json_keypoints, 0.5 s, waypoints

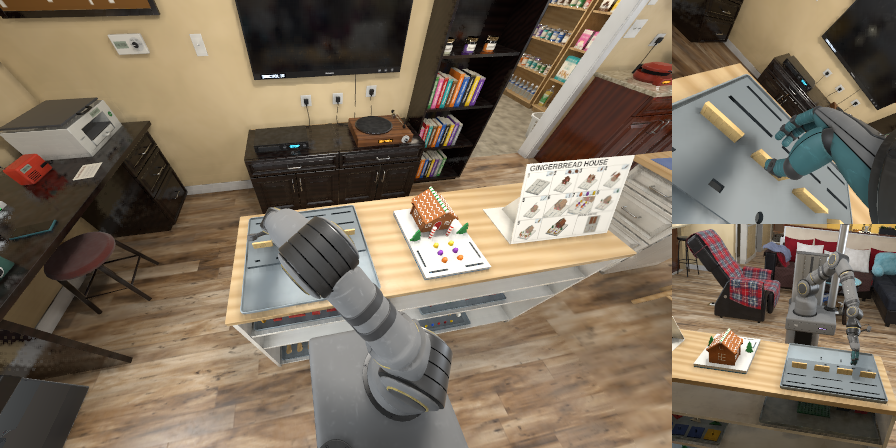R 533 251 930, 3 2 -100, 100 0 3, 29, tips 13 19 104, 20 60 105, 5 60 105. Base. Camera 16 146 1555, 64 -11 -76, -17 -98 0
{"arm": {"points": [529.1, 248.6, 1050.4, 508.7, 251.0, 929.7, 557.4, 251.2, 931.2], "thumb": [12.6, 18.6, 104.5], "index": [20.2, 59.7, 105.4], "middle": [5.4, 60.0, 105.2]}, "base": [0.0, 0.0, 0.000]}

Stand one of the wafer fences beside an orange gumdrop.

{"arm": {"points": [538.1, 331.1, 1032.4, 518.7, 331.1, 911.5, 567.6, 331.4, 913.5], "thumb": [12.8, 18.0, 104.5], "index": [20.2, 59.8, 105.4]}}
